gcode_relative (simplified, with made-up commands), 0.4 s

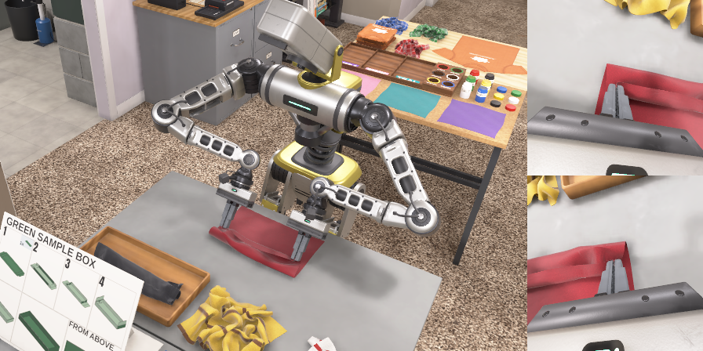R 357 -79 852, 61 4 -79, 7 -100 1, 2. L 338 167 851, 62 5 -79, 8 -100 0, 2. Base. Camera 1328 688 1952, -67 -44 -59, -58 81 5

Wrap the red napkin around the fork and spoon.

T1 G91 G1 X-1.8 Y0.4 Z-6.1 A0.0 B-0.6 C-0.2 S5.5
T2 G91 G1 X-2.4 Y-0.9 Z-5.1 A0.0 B-0.6 C0.0 S5.2
